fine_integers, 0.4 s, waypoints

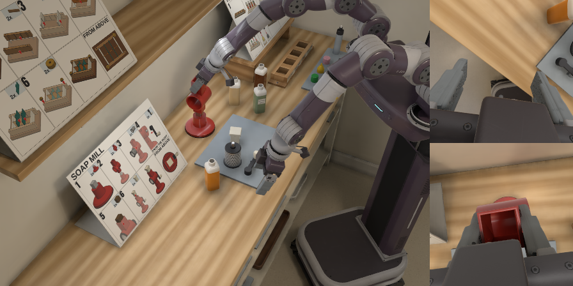R 635 -358 218, 38 -35 -86, -68 -74 1, 47. L 583 155 227, 28 -16 -95, -30 -95 7, 88. Base. Camera 990 1022 1307, -21 -68 -70, -95 30 -1
63539,-35779,21779,26554,-10320,7344,4710,58266,15521,22744,29590,-4351,4530,8786,0,0,0

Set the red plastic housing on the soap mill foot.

63803,-35955,21484,26656,-10354,7283,3708,58339,15504,22703,29589,-4351,4517,8786,4,6,5
